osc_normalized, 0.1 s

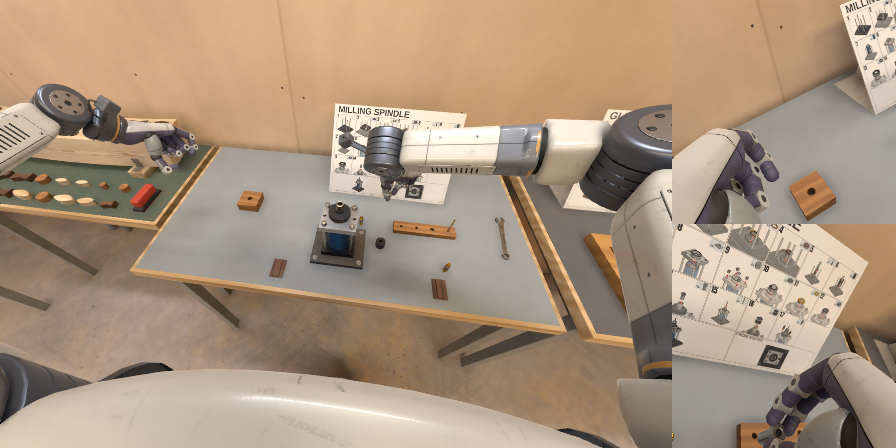R 598 -72 195, 1 -1 -100, 86 -51 2, 7, tips 15 36 125, 24 58 125, 6 58 126, -10 43 56, -22 41 51. L 570 454 257, -7 -39 -92, -99 17 0, 30, tips 16 -16 107, 16 -78 108, 6 -43 74, -10 -40 66, -22 -39 59. Camera 124 10 649, 61 8 -79, 13 -99 0

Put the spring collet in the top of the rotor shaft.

[-0.055, 0.097, 0.059, -0.001, -0.002, 0.106, 1.00, 0.000, 0.000, 0.000, 0.000, 0.000, 0.000, 0.000, 0.000, 0.000, 0.000, 0.000, 0.000, 0.000, 0.000, 0.000, 0.000, 0.000, 0.000, 0.000, 0.000, 0.000, 0.38, 0.000, 0.000, 0.000, 0.000, 0.000, 0.000, 0.000, 0.000, 0.000, 0.000, 0.000, 0.000, 0.000, 0.000, 0.000]
